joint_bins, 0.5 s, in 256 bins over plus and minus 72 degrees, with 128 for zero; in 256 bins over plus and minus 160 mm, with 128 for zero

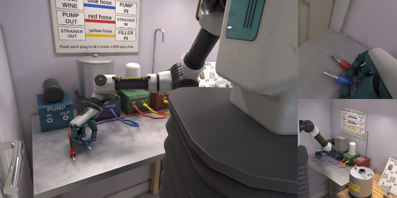R joints -3 39 90 82 -63 -42, 387 -321 15, -8 34 -94, 81 57 13, 4, tips 18 33 106, 19 60 108, 7 44 64, -10 41 57, -22 41 51. Torso joints 430. Base. Camera 234 284 433, -11 -93 -35, -99 9 6

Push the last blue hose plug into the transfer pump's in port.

121 124 148 84 145 196 0 128 130 127 128 127 127 128 128 128 128 129 128 128 128 128 128 128 128 128
